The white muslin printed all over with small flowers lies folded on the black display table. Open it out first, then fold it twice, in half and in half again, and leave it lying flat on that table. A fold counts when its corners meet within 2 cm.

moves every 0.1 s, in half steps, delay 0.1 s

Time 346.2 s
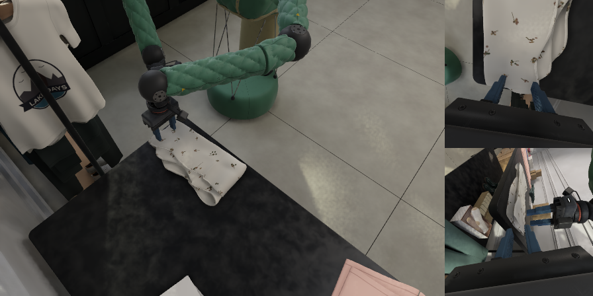C556 R455698430530523407507403479024e404616584 L460694398500600500433500426053e569650466

R501496502 L573432511
L588438516
L591450522
L596460522
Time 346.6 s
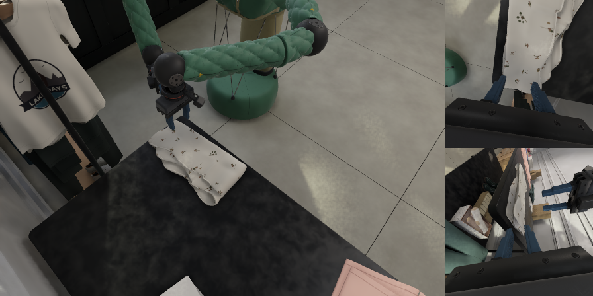C556 R455698430530523407507403479024e403616584 L475681400500600500433500426053e585646466

L596468525e579498508
L599474526
L600478527
L599486528
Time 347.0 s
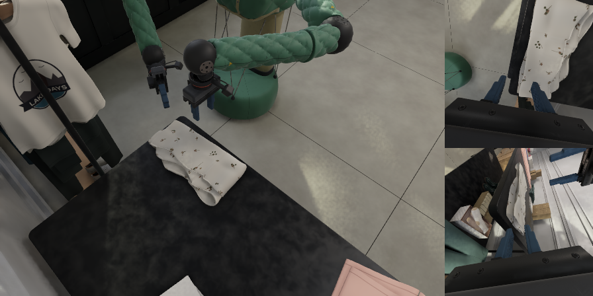C556 R455698430530523407507403479024e403617584 L495676405500600500433499426053e605645469

L595492527
L558494518
L523496509
hold
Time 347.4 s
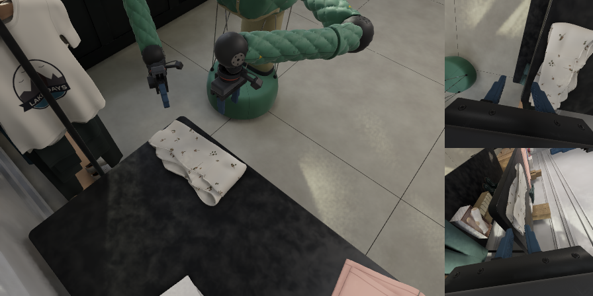C556 R455698430530523407507403479024e403617584 L511674409500600500433500426053e617647472

R498498504 L497496503
R499492508500500500517 L498496504500500500509
R490474535
R480456562500500500531e472470538 L503496503500500500518
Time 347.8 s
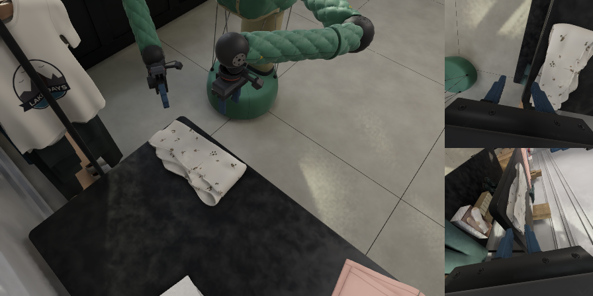C556 R455697431530523407507403478037e402615586 L510675409500600500433500426054e617647472

R476448582e465460551 L501494504
R481446585499498498515e466460553 L500494506500500500510
R484448585e471460555
R490450583498500501514e475460553 L500496500500500500510
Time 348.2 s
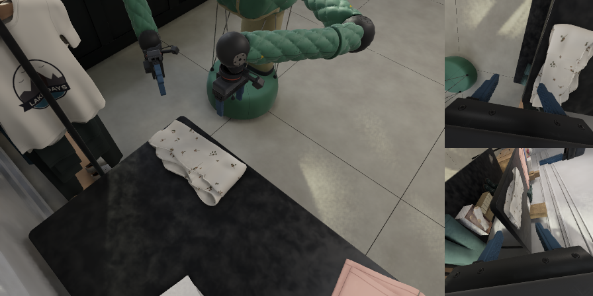C556 R450688447530522407506402479072e396601599 L511674409500600500433500426081e617647472

R495454583e479462552
R498452586500500500514e482458555 L500496503499500498509
R502450588e485458556
R507454584e489462552
